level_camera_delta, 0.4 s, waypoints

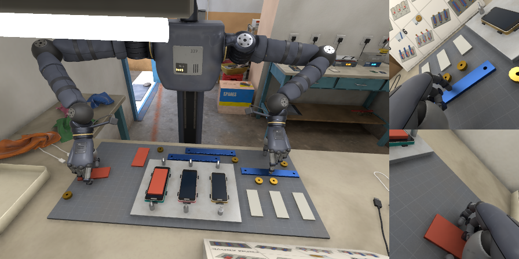R -345 526 426, 0 100 0, 15 0 -99, 34, tips 15 13 109, 15 80 110, 7 43 74, -10 40 66, -21 39 60. L 289 508 487, 0 100 -2, 6 2 100, 51, tips 12 -5 123, 15 -99 122, 6 -44 75, -10 -41 66, -21 -39 60. Base. Camera 533, 1 60 80, 100 -2 0

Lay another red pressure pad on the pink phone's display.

R500504499500500500492t502505498i501495497m500500500r500500500l499500500 L500494499502500500492t501500500i501517502m500500500r500500500l500500500 B500500500
